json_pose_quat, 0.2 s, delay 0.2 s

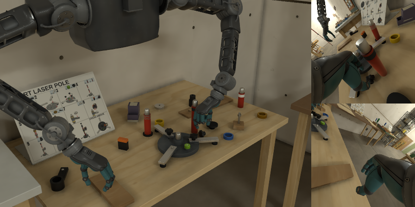R 299 -308 122, 0 0 -100, 75 67 0, 48, tips 15 15 124, 21 78 126, 4 78 125, -12 79 121. L 182 300 66, -1 0 -100, 16 99 0, 27, tips 15 -17 124, 15 -76 125, 6 -44 74, -10 -40 66. Base. Camera 1099 -698 805, -71 56 -42, 63 78 -2
{"right": {"position": [0.299, -0.308, 0.122], "rotation": [0.002, 0.408, 0.913, 0.000], "gripper": 0.048, "thumb": [0.015, 0.015, 0.124], "index": [0.021, 0.078, 0.126], "middle": [0.004, 0.078, 0.125], "ring": [-0.012, 0.079, 0.121]}, "left": {"position": [0.182, 0.300, 0.066], "rotation": [0.002, -0.080, -0.997, 0.000], "gripper": 0.027, "thumb": [0.015, -0.017, 0.124], "index": [0.015, -0.076, 0.125], "middle": [0.006, -0.044, 0.074], "ring": [-0.010, -0.040, 0.066]}, "base": [0.000, 0.000, 0.000]}

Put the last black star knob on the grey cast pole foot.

{"right": {"ring": [-0.012, 0.078, 0.121]}, "left": {"position": [0.182, 0.302, 0.061], "rotation": [-0.002, -0.068, -0.998, -0.001], "thumb": [0.015, -0.018, 0.124], "ring": [-0.010, -0.041, 0.065]}}
